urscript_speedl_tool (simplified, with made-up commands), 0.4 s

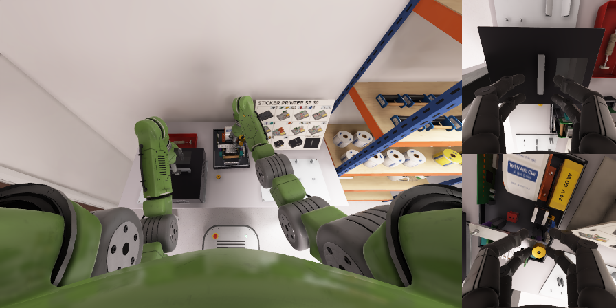R 51 712 493, 0 100 -1, 93 1 38, 32, tips 18 -24 147, 18 24 147, -18 17 148, -18 -18 148. L -251 640 309, 0 100 0, 0 0 100, 46, tips 18 31 147, 18 -31 147, -18 -31 146, -18 31 147. Base. Head 0 60. Camera 827, 0 87 50, 100 0 0

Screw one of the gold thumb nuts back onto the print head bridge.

right: speedl(in_tool([-0.002, 0.010, 0.003, -0.02, -0.01, 0.70]), a=5)
right: rq_move(191)
right: set_thumb([0.000, 0.000, 0.000])
right: set_index([0.000, 0.000, 0.000])
right: set_middle([0.000, 0.000, 0.000])
right: set_ring([0.000, 0.000, 0.000])
left: speedl(in_tool([0.000, 0.000, 0.000, 0.00, 0.00, 0.00]), a=5)
left: rq_move(161)
left: set_thumb([0.000, 0.000, 0.000])
left: set_index([0.000, 0.000, 0.000])
left: set_middle([0.000, 0.000, 0.000])
left: set_ring([0.000, 0.000, 0.000])
set_base([0.000, 0.000, 0.000])
set_head([0.00, 0.00])
